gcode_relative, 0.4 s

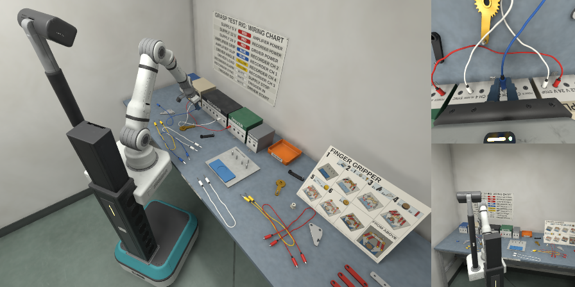R 605 -48 109, 30 -17 -94, 50 87 0, 13. Base. Camera -568 -684 1015, 67 29 -68, 40 -92 1

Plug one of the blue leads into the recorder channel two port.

G91 G1 X22.1 Y-17.4 Z-42.1 A0.0 B0.0 C0.0 S0.4
